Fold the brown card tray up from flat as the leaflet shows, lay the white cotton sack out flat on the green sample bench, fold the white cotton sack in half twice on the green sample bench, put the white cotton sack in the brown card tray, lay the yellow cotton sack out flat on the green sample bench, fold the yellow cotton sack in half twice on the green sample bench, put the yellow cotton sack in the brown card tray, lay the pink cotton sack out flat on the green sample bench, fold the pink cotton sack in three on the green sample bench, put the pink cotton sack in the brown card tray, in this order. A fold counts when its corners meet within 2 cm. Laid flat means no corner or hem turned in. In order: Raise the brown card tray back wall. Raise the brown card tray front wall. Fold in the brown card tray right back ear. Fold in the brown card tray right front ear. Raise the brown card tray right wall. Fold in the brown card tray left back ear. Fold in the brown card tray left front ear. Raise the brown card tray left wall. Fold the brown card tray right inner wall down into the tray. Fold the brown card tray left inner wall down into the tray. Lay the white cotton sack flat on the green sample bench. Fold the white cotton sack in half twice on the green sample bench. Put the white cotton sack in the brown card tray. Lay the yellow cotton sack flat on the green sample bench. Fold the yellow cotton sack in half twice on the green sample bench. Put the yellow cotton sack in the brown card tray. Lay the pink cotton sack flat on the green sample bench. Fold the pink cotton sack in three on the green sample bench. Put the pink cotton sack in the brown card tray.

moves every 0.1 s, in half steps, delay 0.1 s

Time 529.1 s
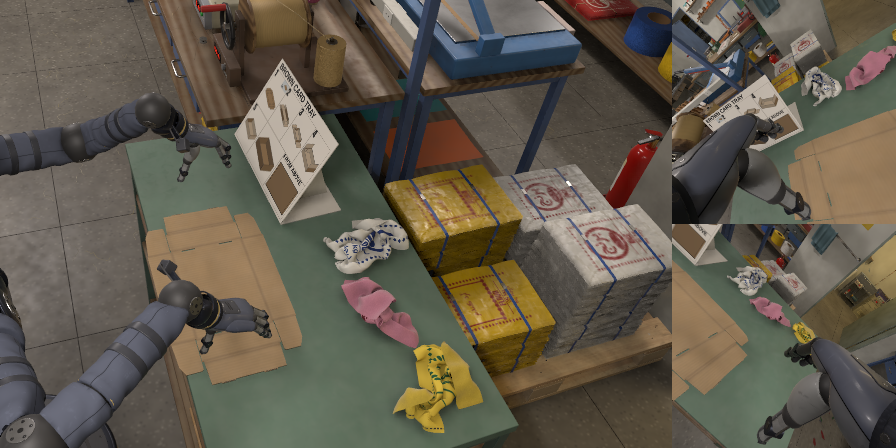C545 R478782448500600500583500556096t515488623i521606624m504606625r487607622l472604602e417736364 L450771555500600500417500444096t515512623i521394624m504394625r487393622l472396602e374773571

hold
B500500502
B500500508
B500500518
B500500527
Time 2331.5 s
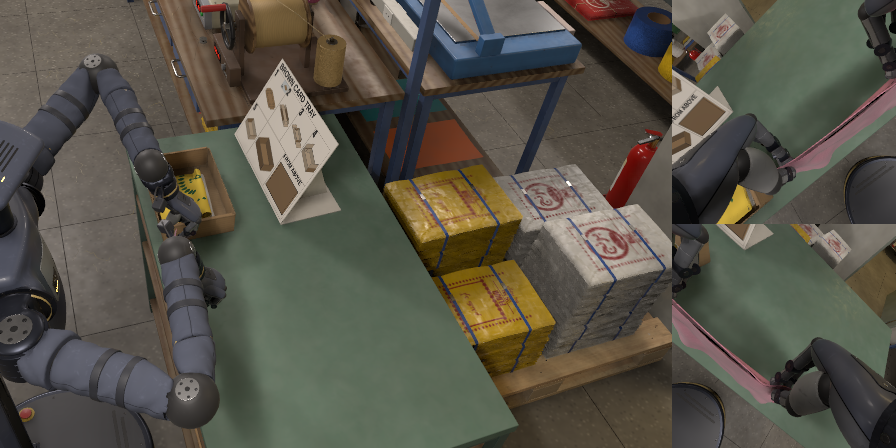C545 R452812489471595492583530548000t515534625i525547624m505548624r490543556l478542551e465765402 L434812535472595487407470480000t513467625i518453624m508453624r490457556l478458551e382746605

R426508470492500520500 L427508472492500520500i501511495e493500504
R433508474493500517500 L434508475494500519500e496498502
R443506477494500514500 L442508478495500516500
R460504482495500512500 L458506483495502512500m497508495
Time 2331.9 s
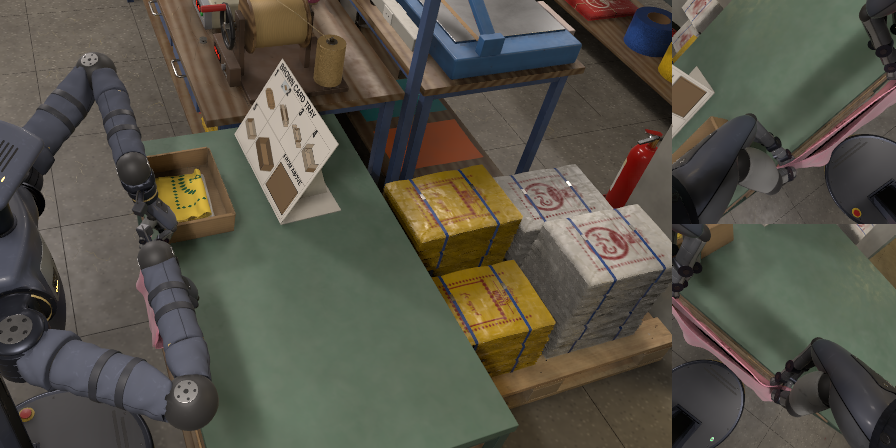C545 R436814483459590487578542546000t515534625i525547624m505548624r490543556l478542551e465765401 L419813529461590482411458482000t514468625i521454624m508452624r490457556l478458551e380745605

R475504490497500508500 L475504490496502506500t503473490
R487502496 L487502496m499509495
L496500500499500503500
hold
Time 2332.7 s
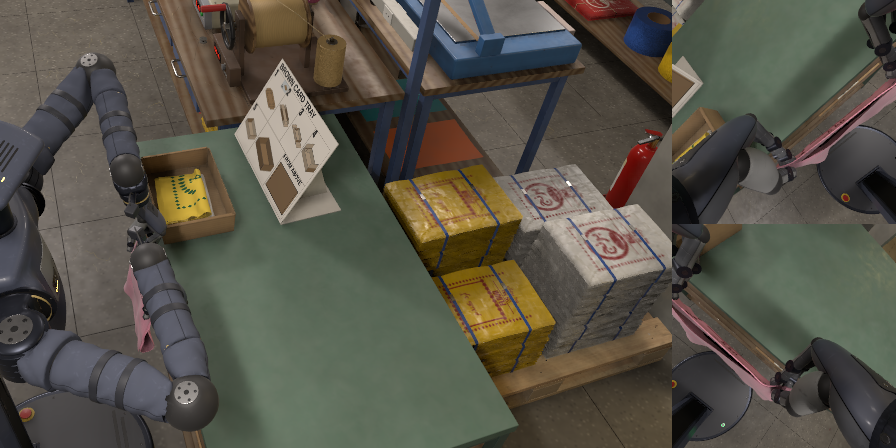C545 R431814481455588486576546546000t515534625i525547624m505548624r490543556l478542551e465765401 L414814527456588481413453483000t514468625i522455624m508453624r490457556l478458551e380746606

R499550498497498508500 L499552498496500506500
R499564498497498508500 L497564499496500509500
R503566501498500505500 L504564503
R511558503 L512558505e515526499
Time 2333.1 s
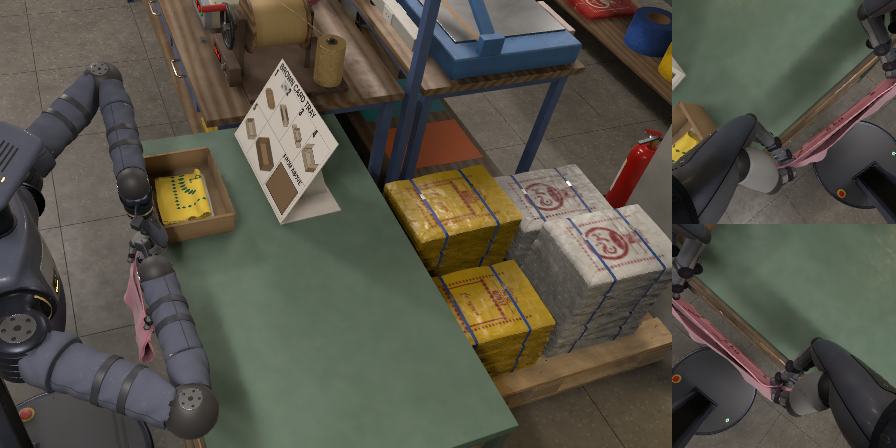C545 R431826481450585483573552545000t515534625i525547624m505548624r490543556l478542551e465772401 L413825527452585479416448484000t514468625i522455624m508453624r490457556l478458551e383752606

R530544510503500492500 L529544512503500492500
R547532517507500483500 L546532519507500483500
R556526521510500479500e498504501 L554526522510500479500
R558522522509500478500 L557524523509500478500
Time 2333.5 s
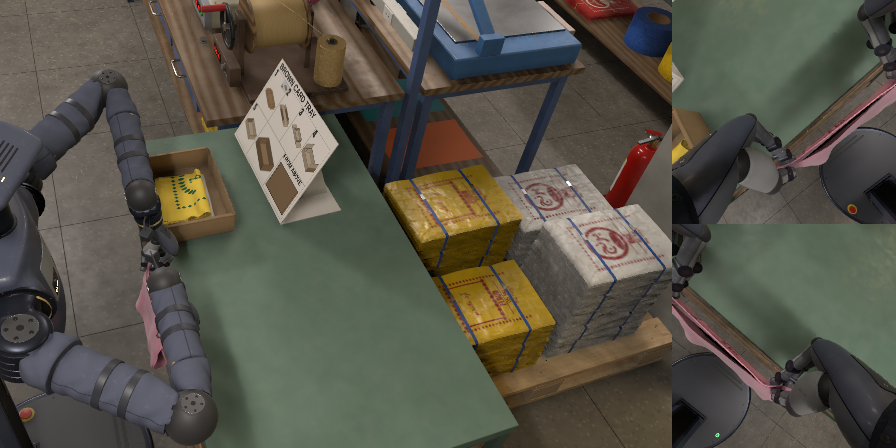C545 R438835484456589486576545546000t515534625i525547624m505548624r490543556l478542551e465777401 L421835530458589482412455483000t514468625i522455624m508453624r490457556l478458551e386757605

R561520523509500478500 L559520524509500478500
R559520524509500478500 L560518525509500478500
R559518524510500475500 L560516525508500476500
R561514523510500475500 L560516525510500475500e509508495
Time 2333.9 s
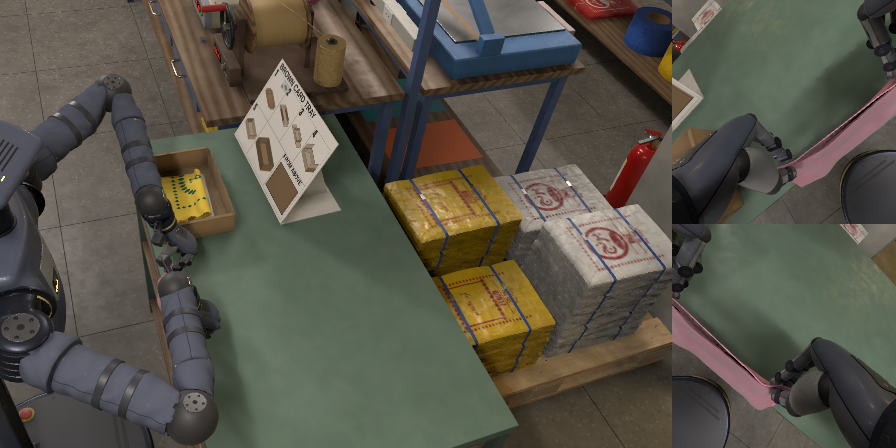C545 R451840489471595491582529549000t515534625i525547624m505548624r490543556l478542551e465779402 L434839535473595487406471481000t514468625i522455624m508452624r490457556l478458551e388759605

R561512523510500475500 L560514525510500475500
R561514523511500477500e501504506 L562512525510500475500
R561514523511500477500 L560512525510500475500
R564512524510500475500 L560514525509500478500
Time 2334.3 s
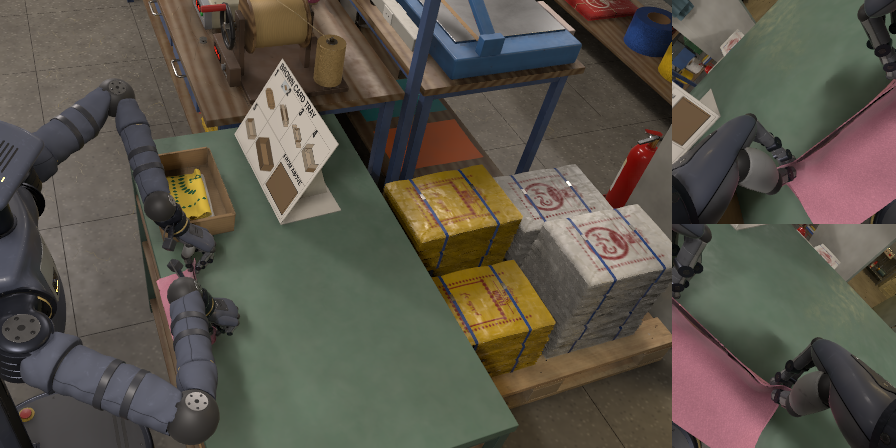C545 R465843494488599498586511550000t515534625i525547625m505548624r490543556l478542551e465781403 L448842540490599494403489480000t514468625i522455624m508452624r490457556l478458551e390762604

R561514523508500476500 L562512525509500478500
R561514523509500478500 L562512525509500478500e512520494
R563512522510500479500 L562512525509500478500e512518494
R561512523510500479500 L559512524509500478500e512518494
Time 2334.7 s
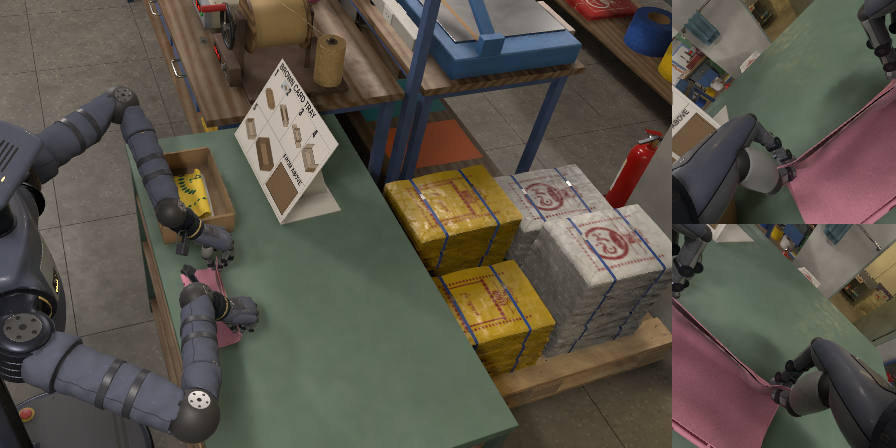C545 R479846499504600504586494550000t515534625i525547625m505548624r490543556l478542551e465784405 L462845545506600500402506480000t514468625i522455624m508452624r490457556l478458551e392766603

R552512518507500478500 L551512521507500478500
R541510515506500481500 L540510518506500481500
R528510511506500486500 L527508513506498486500
R517508507504500491500 L518506509504500491500
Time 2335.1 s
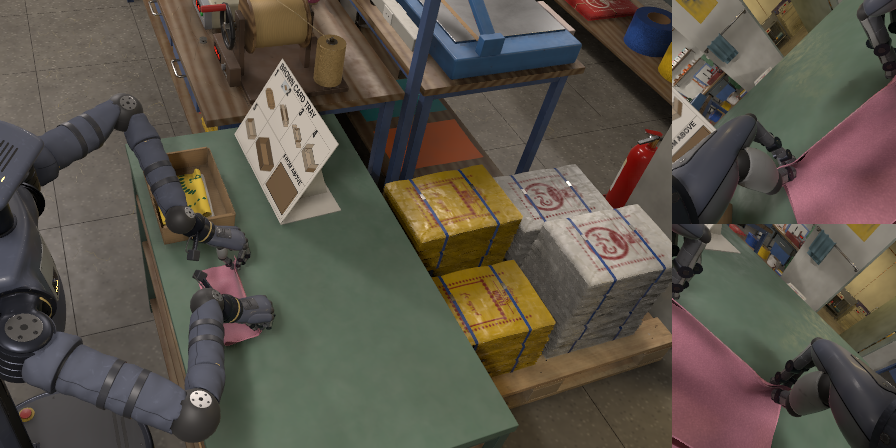C545 R490848503518598509585480549000t515534625i525547625m505548624r490543556l478542551e465787407 L472848549519598505404520480000t514468625i522455624m508452625r490457556l478458551e394771601

R510506502502500495500 L509504504502500495500
hold
hold
hold
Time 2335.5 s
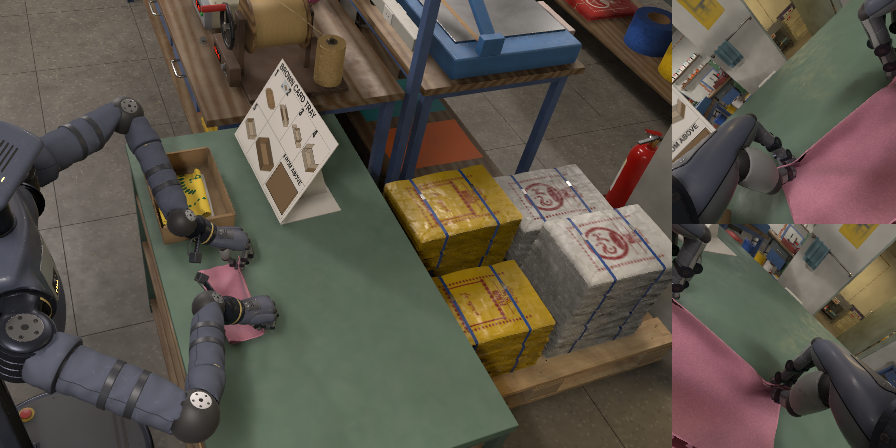C545 R491848504521597510584477549000t515534625i526547625m505548624r490543556l478542551e465789408 L474848550523597506405523480000t514468625i522455624m508452625r490457556l478458551e395773601

Li498509496
Rt501516494i498498499m500500498r500499502l500499501 Lt503483494i501500500m498501497r500501502l500501501
Rt500497499i500513502m501516501r500499503l500499503 Lt501501499i503483503m499485500r500501503l501501503
Rt500484500i499527501m501522501r500498508l501497506 Lt501514500i502474502m500478501r500502508l501502507
R500500500t499481500i498528500m501524501r500499505l501498507 Lt500518500i500474500m499477500r500501505l500501505
Ri499519498 Li499482498m499484500l500501502
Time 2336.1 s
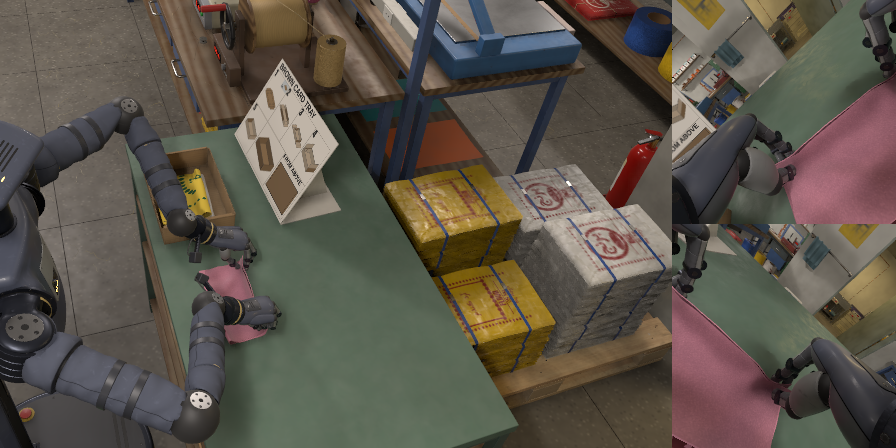C545 R491849504521597510584477549014t515531624i525558628m506562625r490542560l478540554e465789407 L474848550523597506405523480014t515469624i525441627m507439625r490459560l479460554e395773601

Rt500491500i499508498m500507500r500500502 Lt500506500i499492499r500500502l500500502
Rl500500501 Lm500498500
Rt500496500r500500502 Lr500500502
Ri500499500r500500502 Lr500500502l501500501
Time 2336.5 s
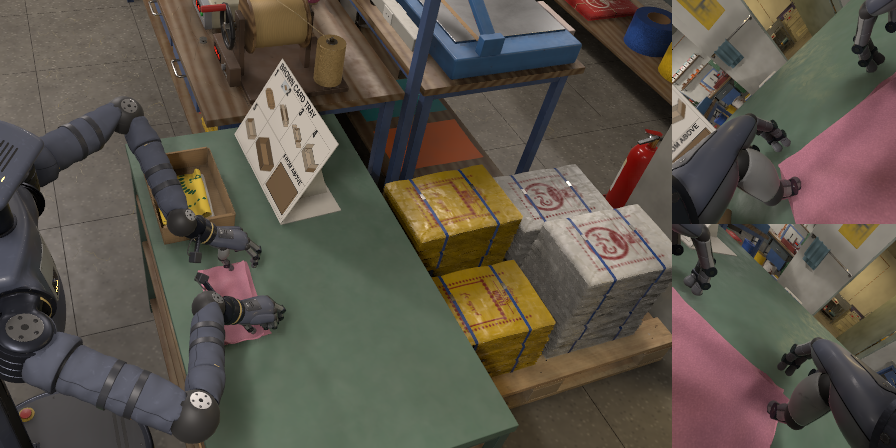C545 R491848504521597510584477549045t515517624i524577625m507577625r490541564l479539559e465789407 L474848550523597506405523480045t515483624i524423625m506423625r490459564l478460558e395773601

hold
Rr500499501
hold
R503500501 L503498501
R505498502502500499500 L505498502
R509496504t501499501 L508496503
R513492504500500500500 L511494503
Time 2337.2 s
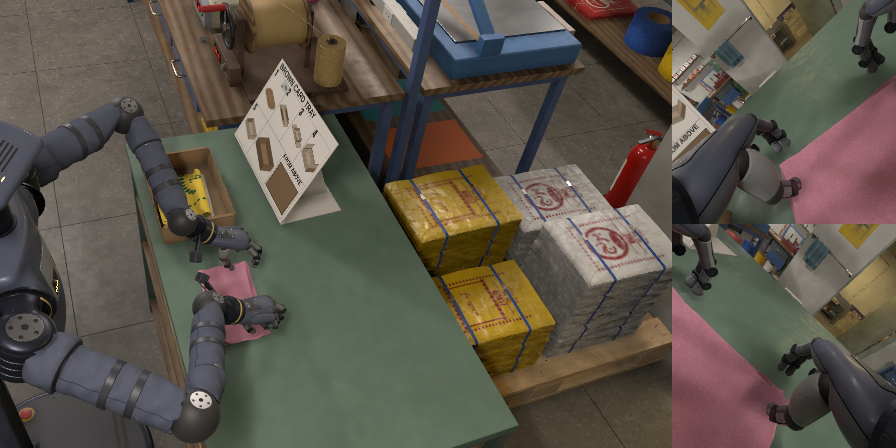C545 R492848504521597511584477549046t515515624i523576625m507577625r490540566l479539559e465789408 L474848551523597506405523480045t515483624i524423625m506424625r490459566l479460559e395773601

R514486506498500505500t501501501 L513488504498500505500
R512478505496500509500t500502500e508472507 L512480505496502509500e505470497
R502454499493498517500e509454500 L501454502493502517500
R487432488489496523500t499502499e507440492 L484432499492504524500
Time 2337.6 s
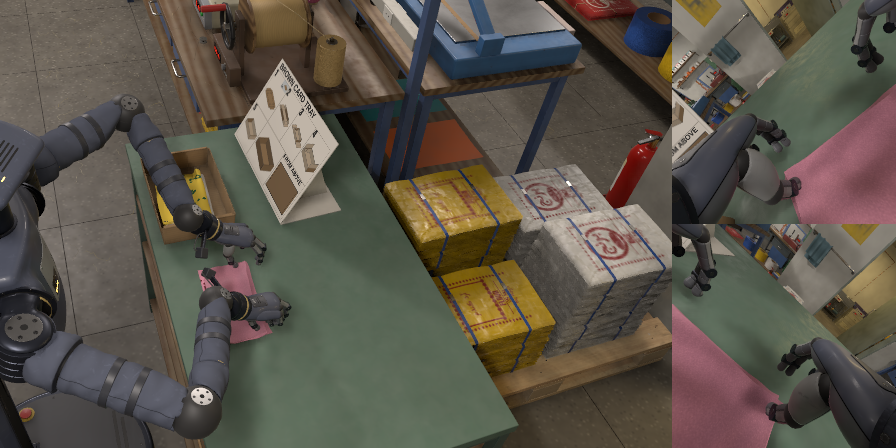C545 R494846505517598509585480549046t516515625i523576625m507577625r490540566l479539559e466786409 L477845551519598505404520480045t515483624i524423625m506424625r490459566l479460559e396769601

R462434470489496523500e501442475 L453432495491506527500
R439448450489494523500 L420448493492506524500
R427460436489494522500 L403460495494504523500
R424466435489494519500 L403468495496504522500
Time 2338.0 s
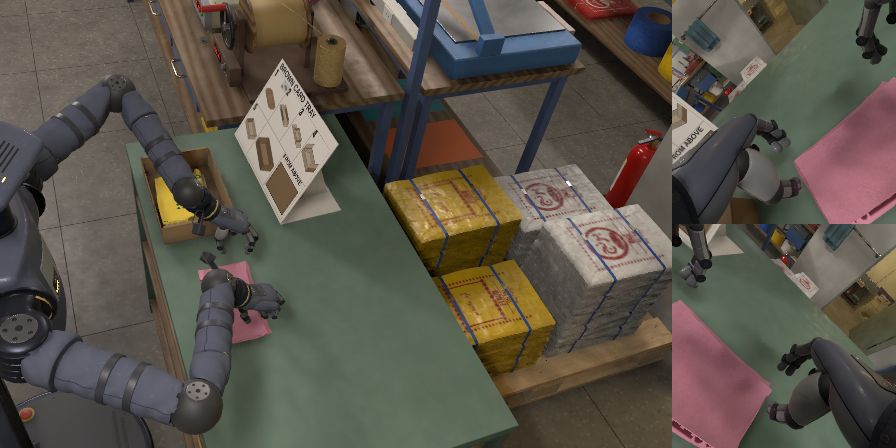C545 R486833499500600502585499553044t515517624i523576625m507577625r490540566l479539559e466774404 L467833551502600499401501483045t515483624i524423625m506424625r490459566l479460559e390756603

R437476447490496516500 L419476494496504518500e453476517
R456484462493496513500 L440484497496504513500
R478492480 L469492500
R495498494497500504500
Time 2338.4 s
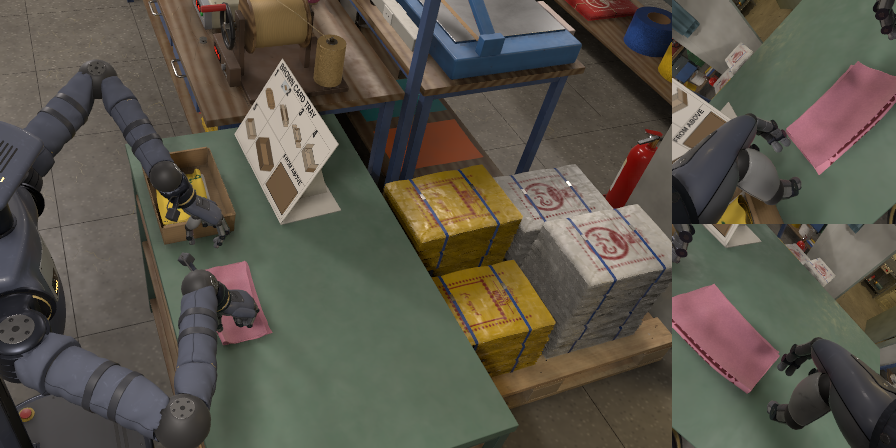C545 R472827487489599496582511556044t515517624i523576625m507577625r490540566l479539559e462770394 L448827550489599495402488486045t515483624i524423625m506424625r490459566l479460559e379752607

R500500500 L500500500501500502500
hold
R501502502t500497500i500504500m500503500
R511512512501504497500
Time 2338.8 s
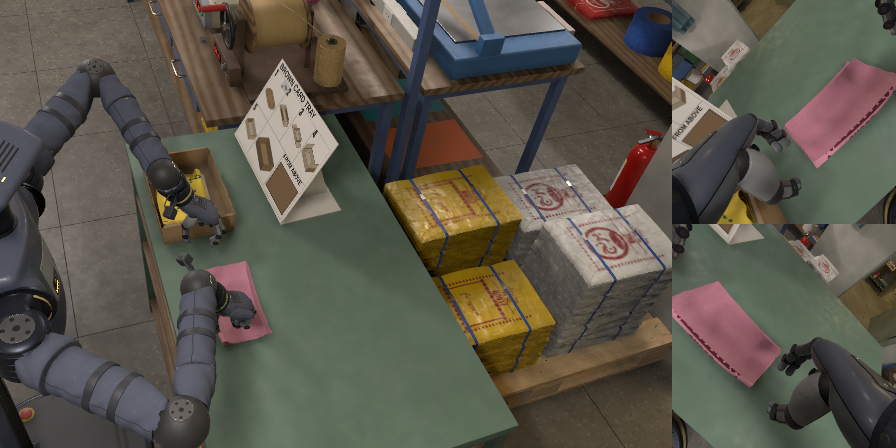C545 R472827486487599495582513556044t515517624i523576625m507577625r490540566l479539559e462770394 L447826550487599495402487487045t515483624i524423625m506424625r490459566l479460559e378751608

R524524526502510495500
R540540543503516492500e518514549
R549550556502522490500e522520570
R551552560501522488500
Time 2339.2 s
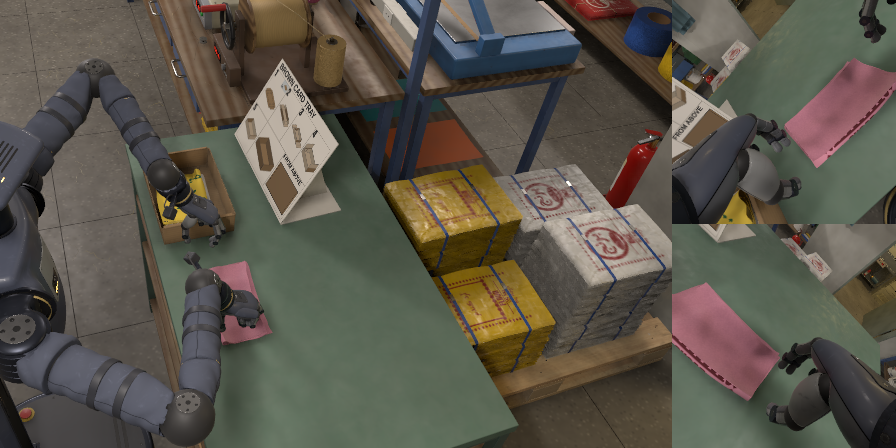C545 R477832492490599497586510550050t515515624i523580625m507580625r490540566l479539559e465772400 L447826550487599496402487486045t515483624i524423625m506424625r490459566l479460559e378751608

R545552553502520490500
R531548534503514492500
R515542517502508495500
R505536504
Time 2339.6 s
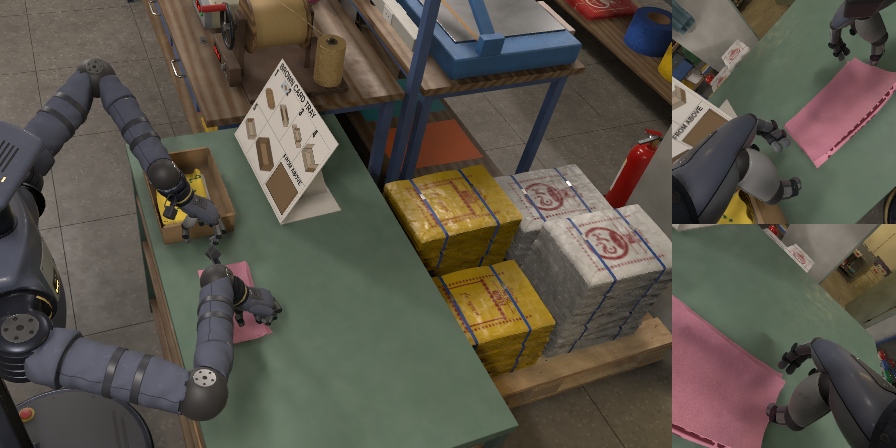C545 R486843503496600498593504537050t515515624i523580625m507580625r490540566l479539559e468779414 L447827550487599495402487486045t515483624i524423625m506424625r490459566l479460559e378751608

R497532499
R497522499
R497514499
hold
